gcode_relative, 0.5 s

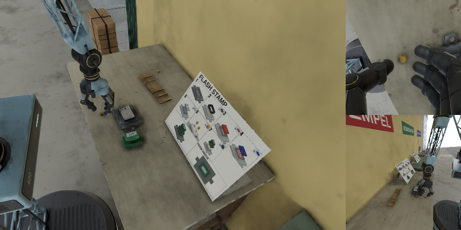R 352 357 854, 0 0 -100, 99 -15 0, 32, tips 0 -29 176, 30 27 178, 0 27 178, -30 27 178. Base. Camera 423 -394 1616, 24 62 -75, 96 -28 8

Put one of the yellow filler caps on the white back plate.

G91 G1 X-0.1 Y-0.7 Z-22.4 A0.0 B0.0 C0.0 S22.7
M100 (thumb) 0.0 6.3 -0.5
M100 (index) 0.0 -4.0 0.0
M100 (middle) 0.0 -4.2 0.1
M100 (ring) 0.0 -3.4 0.0
